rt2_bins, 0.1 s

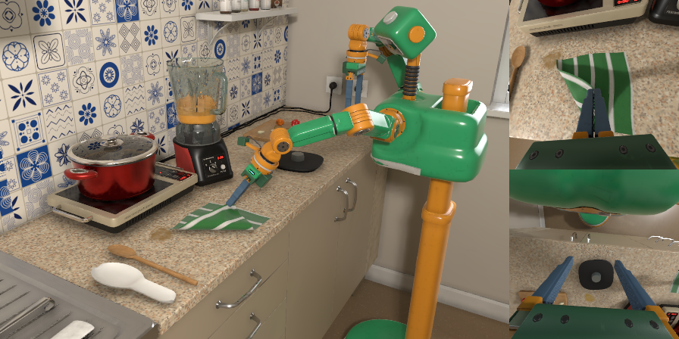R 228 23 248, 0 0 -100, 0 100 0, 80. L 363 557 66, 56 17 -81, 10 -99 -13, 1. Camera -300 1556 640, 47 -80 -37, -86 -51 1

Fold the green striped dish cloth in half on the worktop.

0 128 128 128 128 128 128 0 125 116 127 133 132 115 255
